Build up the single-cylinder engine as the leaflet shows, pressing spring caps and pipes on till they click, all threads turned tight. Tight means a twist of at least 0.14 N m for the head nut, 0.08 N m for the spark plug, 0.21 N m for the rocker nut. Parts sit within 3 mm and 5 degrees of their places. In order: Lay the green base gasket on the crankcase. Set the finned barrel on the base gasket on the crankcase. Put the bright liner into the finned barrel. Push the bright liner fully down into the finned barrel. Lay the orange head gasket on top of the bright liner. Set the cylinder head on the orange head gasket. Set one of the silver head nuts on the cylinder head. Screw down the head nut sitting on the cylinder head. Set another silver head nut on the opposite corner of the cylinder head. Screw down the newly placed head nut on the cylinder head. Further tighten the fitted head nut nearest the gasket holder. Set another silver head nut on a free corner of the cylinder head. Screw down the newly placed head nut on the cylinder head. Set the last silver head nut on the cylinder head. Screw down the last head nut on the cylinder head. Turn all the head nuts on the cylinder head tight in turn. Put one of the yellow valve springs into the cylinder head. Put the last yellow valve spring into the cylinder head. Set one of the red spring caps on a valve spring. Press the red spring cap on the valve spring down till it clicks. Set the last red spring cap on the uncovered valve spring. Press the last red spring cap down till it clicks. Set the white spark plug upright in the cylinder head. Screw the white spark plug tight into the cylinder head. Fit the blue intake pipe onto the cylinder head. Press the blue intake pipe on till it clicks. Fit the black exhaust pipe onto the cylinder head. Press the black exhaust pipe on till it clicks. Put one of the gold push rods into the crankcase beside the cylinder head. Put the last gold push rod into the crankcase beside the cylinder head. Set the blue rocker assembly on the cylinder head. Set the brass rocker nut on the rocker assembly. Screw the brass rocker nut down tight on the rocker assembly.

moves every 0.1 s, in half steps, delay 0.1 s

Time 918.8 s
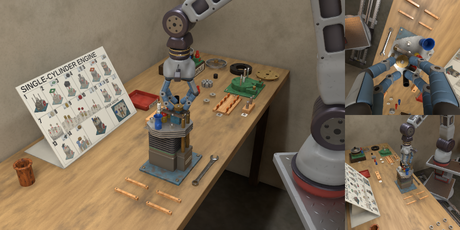C531 R507634486501600500400501506027t519478647i518521647m482510647r482491647e580520455

Rm500494500r500505500
Rt500504499i500493498m500494497r500506497
Rt500514496i500480493m500483491r500517491
Rt500503500i500499500m500497500r500503500
Rt500505498i500491497m500490496r500509496
Rt499512495i500481492m500481490r500519490
Rt499519491i500470486m500471482r500529482
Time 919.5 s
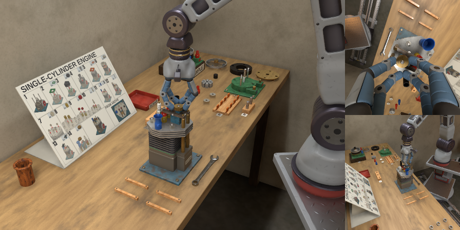C531 R507634485501600500400501506021t518481646i518518646m482505646r482495646e580520455

Rt500519491
Rt500521491i500469485m500470481r500530481
Rm500469480r500531480
hold
R501500503500502500500
R502500501500510500500
R504500501500522500500
R507500500500542500500
R510500500500562500500
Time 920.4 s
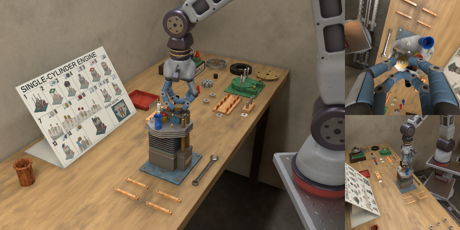C531 R508634485501600500402501522020t519482646i518519646m482505646r482495646e581520455

R511498498500572500500
R511498498500568500500
R508500498500544500500
R504500501500518500500
hold
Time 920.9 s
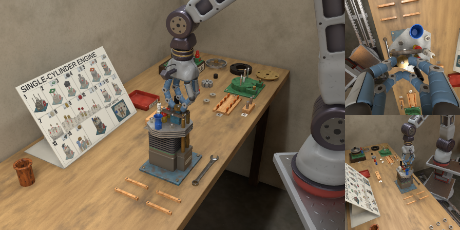C531 R509634485500600500422500562021t519482646i518519646m482505646r482495646e582520454

hold
R508500496500548500500
R511500491500586500500
R510498492500570500500
hold
